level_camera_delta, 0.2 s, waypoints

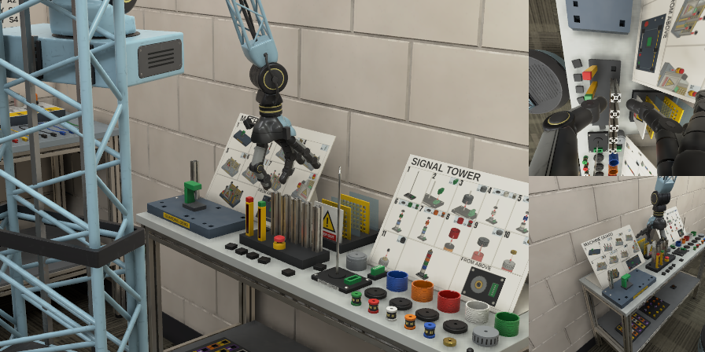R 30 620 2139, 7 100 6, 75 -9 65, 32, tips 0 -29 176, 30 124 157, 0 26 178, -30 124 157. Camera 802, 0 28 96, 100 0 0

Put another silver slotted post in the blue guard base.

R501517500500500500501t500500500i500500500m500500500r500500500
